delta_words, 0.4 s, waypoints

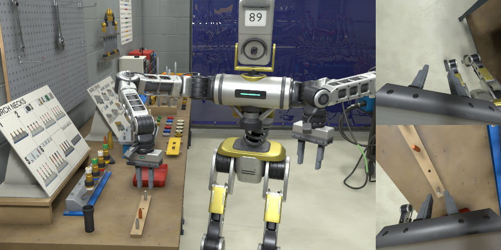R -137 548 1120, 0 100 0, -97 0 25, 29. L 380 436 1054, 0 100 0, -72 0 69, 47. Base. Camera 618, 0 29 96, 100 -1 0

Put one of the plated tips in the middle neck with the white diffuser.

R left 1 down 40 away 2 tipaway 0 L right 0 B500500500
